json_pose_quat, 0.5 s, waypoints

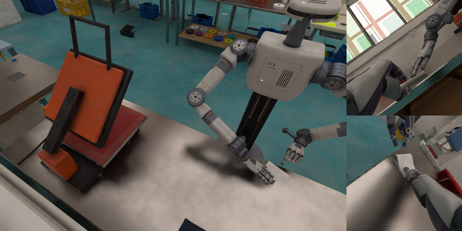R 434 90 723, 17 17 -97, -9 98 16, 29, tips 55 104 75, 27 144 97, 4 152 104, -17 145 97, -40 123 85. L 308 213 778, 74 -18 -64, -62 16 -77, 8, tips 15 -30 124, 15 -63 126, 6 -44 74, -10 -40 67, -22 -39 59. Base. Camera 1077 -57 1712, -60 -33 -73, -50 87 2
{"right": {"position": [0.434, 0.090, 0.723], "rotation": [0.087, -0.036, 0.992, 0.082], "gripper": 0.029, "thumb": [0.055, 0.104, 0.075], "index": [0.027, 0.144, 0.097], "middle": [0.004, 0.152, 0.104], "ring": [-0.017, 0.145, 0.097], "little": [-0.040, 0.123, 0.085]}, "left": {"position": [0.308, 0.213, 0.778], "rotation": [0.262, -0.556, 0.715, -0.332], "gripper": 0.008, "thumb": [0.015, -0.030, 0.124], "index": [0.015, -0.063, 0.126], "middle": [0.006, -0.044, 0.074], "ring": [-0.010, -0.040, 0.067], "little": [-0.022, -0.039, 0.059]}, "base": [0.000, 0.000, 0.000]}

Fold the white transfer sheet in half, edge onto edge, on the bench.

{"right": {"position": [0.434, 0.090, 0.720], "rotation": [0.087, -0.036, 0.992, 0.079], "gripper": 0.031, "index": [0.027, 0.143, 0.098], "middle": [0.005, 0.155, 0.100], "ring": [-0.018, 0.145, 0.097]}, "left": {"middle": [0.006, -0.044, 0.075], "ring": [-0.010, -0.041, 0.066], "little": [-0.021, -0.039, 0.059]}}
